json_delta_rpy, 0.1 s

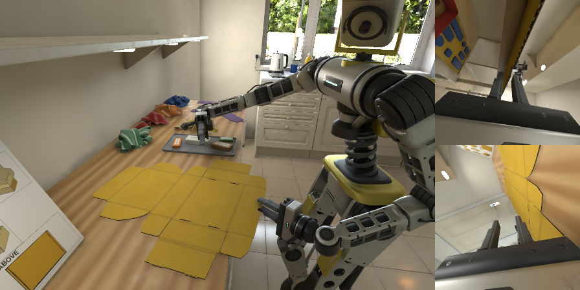R 491 -199 104, -1 98 -19, -9 -19 -98, 34. L 293 79 0, 69 -72 0, 0 0 100, 19. Base. Camera 448 740 487, -2 -92 -40, -100 1 2

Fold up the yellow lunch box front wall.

{"left": {"position": {"x": 6.2, "y": 8.2, "z": 0.1}}}
